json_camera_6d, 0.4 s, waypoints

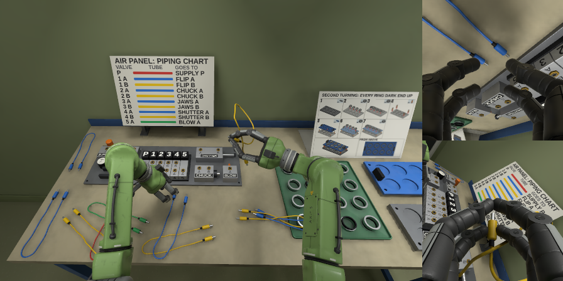R 76 -2 639, -85 -34 41, 33 -94 -11, 0, tips 19 -4 147, 18 7 148, -18 11 147, -18 -13 147. L -155 173 739, 30 49 81, -58 -59 57, 29, tips 18 23 147, 18 -23 147, -18 -23 147, -18 23 146. Base. Head 0 46. Camera 747, 0 -70 -72
{"right": {"position": [0.076, -0.002, 0.639], "rotation": [-0.421, -0.038, -0.906, 0.326, -0.939, -0.112], "gripper": 0.000, "thumb": [0.019, -0.004, 0.147], "index": [0.018, 0.007, 0.148], "middle": [-0.018, 0.011, 0.147], "ring": [-0.018, -0.013, 0.147]}, "left": {"position": [-0.155, 0.173, 0.739], "rotation": [-0.760, 0.642, -0.107, -0.575, -0.586, 0.570], "gripper": 0.029, "thumb": [0.018, 0.023, 0.147], "index": [0.018, -0.023, 0.147], "middle": [-0.018, -0.023, 0.147], "ring": [-0.018, 0.023, 0.146]}, "base": [0.000, 0.000, 0.000], "head": [0.000, 0.798]}

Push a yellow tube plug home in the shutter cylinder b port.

{"right": {"position": [0.000, -0.025, 0.604], "rotation": [-0.498, 0.175, -0.849, 0.203, -0.929, -0.310], "gripper": 0.000, "thumb": [0.019, 0.005, 0.143], "index": [0.018, -0.006, 0.142], "middle": [-0.018, 0.000, 0.142], "ring": [-0.018, -0.002, 0.143]}, "left": {"position": [-0.155, 0.173, 0.739], "rotation": [-0.760, 0.642, -0.106, -0.575, -0.587, 0.570], "gripper": 0.029, "thumb": [0.018, 0.023, 0.147], "index": [0.018, -0.023, 0.147], "middle": [-0.018, -0.023, 0.146], "ring": [-0.018, 0.023, 0.146]}, "base": [0.000, 0.000, 0.000], "head": [0.000, 0.798]}
